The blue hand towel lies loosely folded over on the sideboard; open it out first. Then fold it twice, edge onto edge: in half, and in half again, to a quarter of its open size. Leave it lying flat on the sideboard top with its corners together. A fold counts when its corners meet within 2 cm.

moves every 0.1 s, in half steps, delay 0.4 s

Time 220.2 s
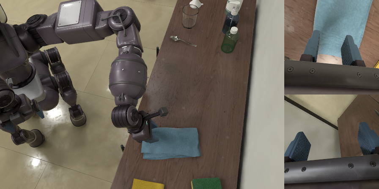C559 R387689339500600500589500546094e326677289 L496713335548588500506497400044e473656420

L489532499
L496532501
L498532501
L498530501
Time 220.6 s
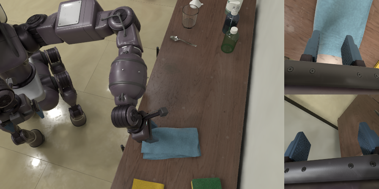C559 R387689339500600500589500546094e326677289 L495714335548588500506497400044e473656419

L500520500
L500514500500502500497
L502514499500502500490
L502512499500500500490
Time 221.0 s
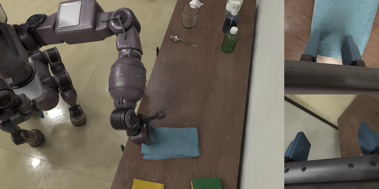C559 R387689339500600500589500546094e326677289 L494721335548588500506497400044e473657418

L502512499498500501490
L502512499498500501510
L502512499498500501509
hold
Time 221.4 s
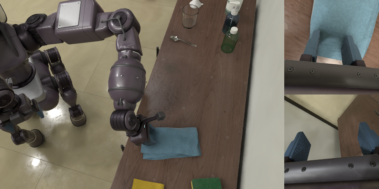C559 R386689339500600500589500546094e325677289 L494721335548588500505497400044e473657418

hold
hold
hold
hold
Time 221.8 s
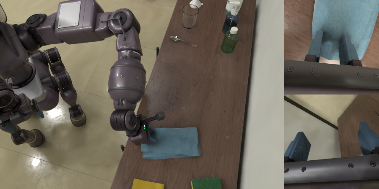C559 R386689339500600500589500546094e325677289 L494721335548588500505497400039e473657418

L503512497500500500509e502510499
L502512493
hold
hold
L503508501
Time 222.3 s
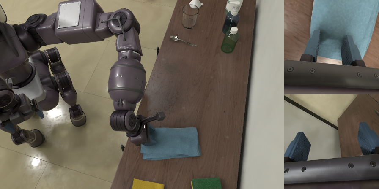C559 R386689339500600500589500546094e326677289 L494721335548588500505497400044e473658418

L504502501500498500500
L502486499503498501500
L501472496504502501500
L492466480502514499500
L482470462502526499500
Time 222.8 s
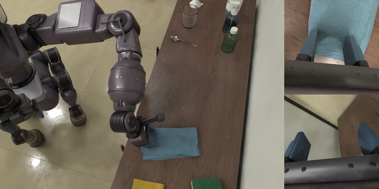C559 R386689339500600500589500546094e326677289 L494721334548588500505498400052e472658417

L476476451500534500500
L479478452500532500500
L487486471500520500500
L495496489500508500500
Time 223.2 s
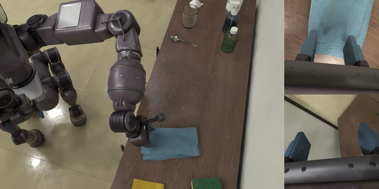C559 R387689339500600500589500546094e326677289 L494716333548588501502500400052e472657416

hold
hold
L505502496501514502510
L510506491503528503500
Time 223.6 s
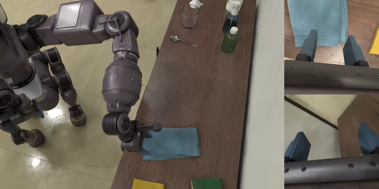C559 R387689339500600500589500546094e326677289 L489712324547588491481500402052e471655413

L514508491503536503500
L514508490503536501500
L514508491503536501500
L512508490503536503500e505514511
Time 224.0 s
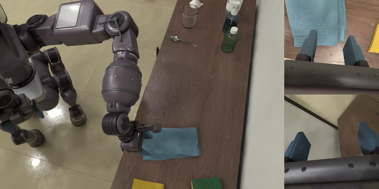C559 R387689339500600500589500546094e326677289 L490712323546588488474500403052e471655414

L512508490503536503500e505512509
L512506490503536503500
L512506490503536501500
L510508493503536501500
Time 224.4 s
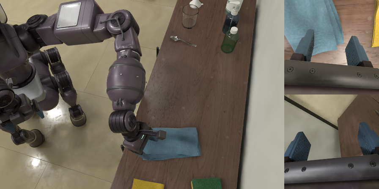C559 R387689339500600500589500546094e326677289 L493713321541589479450502413062e472656416

L512508492503536503500
L512506490503536503500
L510506491503536501500
L510506493503536501500
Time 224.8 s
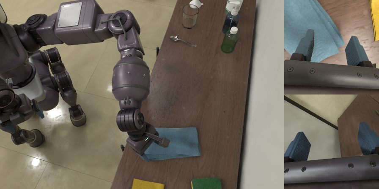C559 R387689339500600500589500546094e326677289 L495714319533590471430503429062e472657417

L510506493503536503500
L510506491503536503500
L510508491503536501500
L510506493503534501500
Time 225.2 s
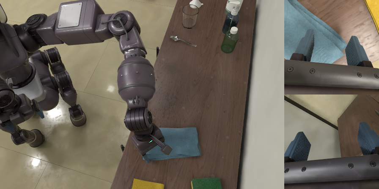C559 R387689339500600500589500546094e326677289 L497716317524591465414503449062e473658417

L505504496503522501500
hold
L500500500
hold
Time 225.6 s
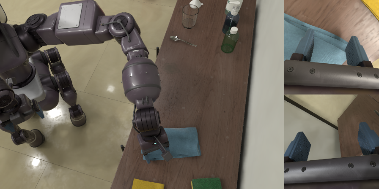C559 R387689339500600500589500546094e326677289 L500717316513592462404503473062e472660415

L502502499
L500512500e502510499
L500522500
L500526500
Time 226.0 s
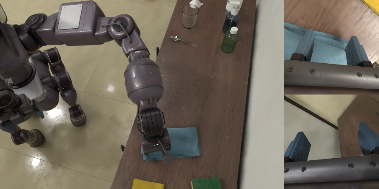C559 R387689339500600500589500546094e326677289 L500717315511592462402503480062e472660414

L500524500
L500516500
hold
hold
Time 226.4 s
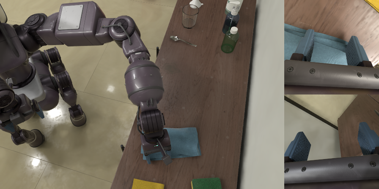C559 R387689339500600500589500546094e326677289 L500721315511592462402503479062e472662414

hold
L506514498502508499513
L511514496502514499500
L512512498501512497500
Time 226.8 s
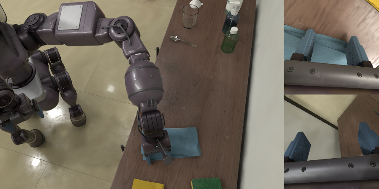C559 R386689339500600500589500546094e326677289 L500721315510592462402502479062e472662414

hold
hold
hold
hold
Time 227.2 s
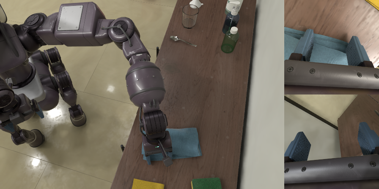C559 R386689339500600500589500546094e326677289 L501721315507592461401501485072e472662413

L502508499500500513500
L502502499498500526500
L502498499497500524500
L502500499498500513500
L500490500499500498500
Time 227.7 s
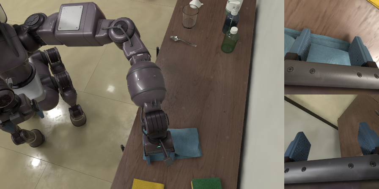C559 R386689339500600500589500546094e326677289 L502721315504592461401499486075e472663413

L498478501502500487500
L483466505501494483500
L466464511498488486500
L455466518495482489500
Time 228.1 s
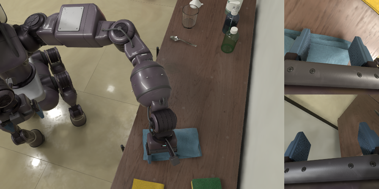C559 R387689339500600500589500546094e326677289 L502719315496592460402489486075e472663412

L455472518494480494500
L468482510
L487494504
L498502501500500500500
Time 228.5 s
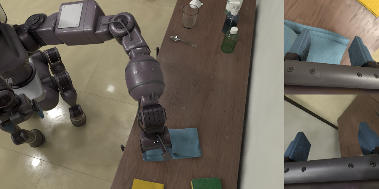C559 R387689339500600500589500546094e326677289 L496712317508591459402499479075e473658419

Le503510501
hold
hold
L502500499
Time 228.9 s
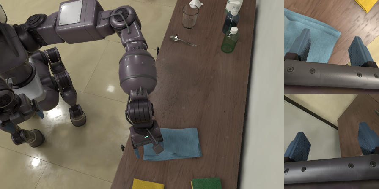C559 R387689339500600500589500546094e326677289 L492710318512590458404500473075e473657422

L506498500500500500515
L529498499500502500500
L553496496498506501500
L568494496496506499500
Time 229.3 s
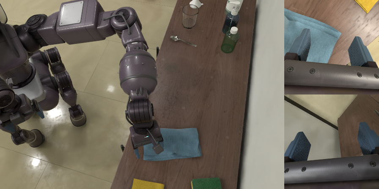C559 R387689339500600500589500546094e326677289 L492710318512590458404500473075e474658423

L570492495496506499500
L570492495497508499500
L572492497497508499500
L572494497496506499500
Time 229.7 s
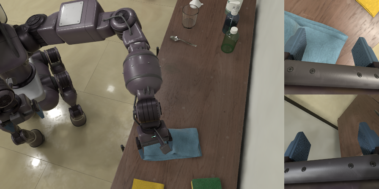C559 R387689339500600500589500546094e326677289 L501709318511589456403500476090e473659421

L566492496496506499500
L541496496
hold
hold
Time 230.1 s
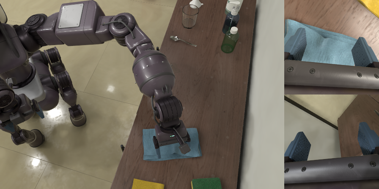C559 R387689339500600500589500546094e326677289 L514708317509588454402500481090e473660416

L501498502
L498504501500502500477
L490520501504510499500
L482538501506518500500
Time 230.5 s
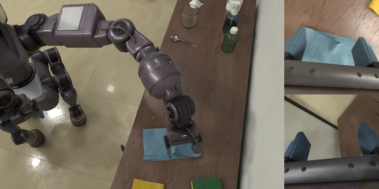C559 R387689339500600500589500546094e326677289 L521707316508588453401500483090e472662411

L478548505508522500500
L480548504506520500500
L486538502504512501500
L494532502e501518497
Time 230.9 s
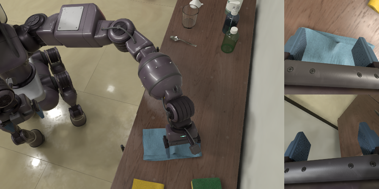C559 R387689339500600500589500546094e326677289 L520709316506588454401501487083e472662411

L500528500
L500526500
L500516500
hold
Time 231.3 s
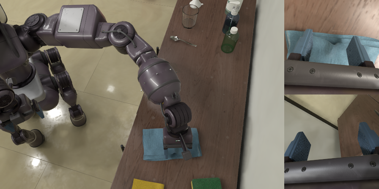C559 R387689339500600500589500546094e326677289 L517718317501590457400501499067e472665410

hold
hold
L504510499500500500508
L506510500
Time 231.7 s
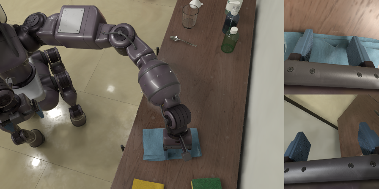C559 R386689339500600500589500546094e326677289 L517721317501590456400500498067e472667410

L506502500
L506490500
L506472500497498499500
L503450503493494498500
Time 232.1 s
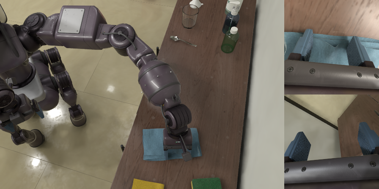C559 R386689339500600500589500546094e326677289 L517721317501590456400500498067e472667410

L504434507489488499500
L507428508485484498500
L509428508483482499500
L507432510483482499500
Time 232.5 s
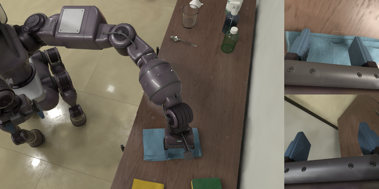C559 R387689339500600500589500546094e326677289 L518717317501590455400500497075e472666410

L504456507489488499500
hold
hold
hold
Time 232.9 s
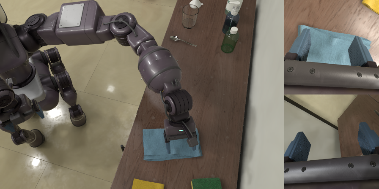C559 R387689339500600500589500546094e326677289 L520701319508584446401500485075e473660420

L478482515497486499519
L456464533494470495500
L442452543492462494500
L441454541494462495500
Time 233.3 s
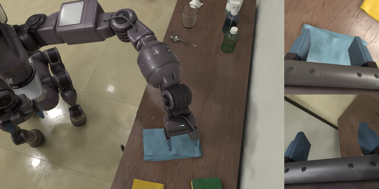C559 R387689339500600500589500546094e326677289 L520699320510583444402500483075e473659421

L443458539495464497500
L443456540495464497500
L442452543494462495500
L441452541494462495500
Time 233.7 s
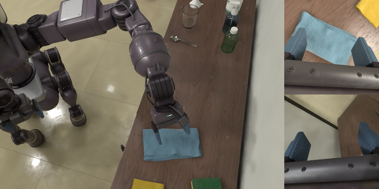C559 R386689339500600500589500546094e326677289 L509691327525580445408502460094e474656435

L441454541494462495500
L442456543495462497500
L440454544495462497500
L445458540495466497500
